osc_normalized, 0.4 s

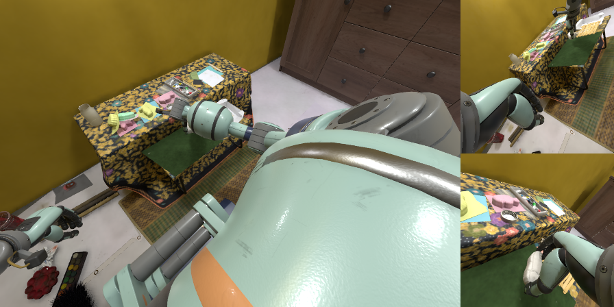R 631 -322 75, 9 7 -99, 53 -85 -1, 67, tips 16 8 125, 22 93 125, 4 85 125, -12 84 122. L 462 181 163, 0 0 -100, -87 50 1, 5, tips 15 -37 124, 21 -57 125, 4 -58 126, -12 -58 122. Camera 94 -47 677, 39 -41 -82, -71 -71 1

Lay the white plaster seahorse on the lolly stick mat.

[-0.182, -0.579, 0.013, 0.003, -0.001, 0.377, -0.08, 0.000, 0.000, 0.000, 0.000, 0.000, 0.000, 0.000, 0.000, 0.000, 0.000, 0.000, 0.000, 0.000, 0.000, 0.000, 0.000, 0.000, 0.000, 0.88, 0.000, 0.000, 0.000, 0.000, 0.000, 0.000, 0.000, 0.000, 0.000, 0.000, 0.000, 0.000]
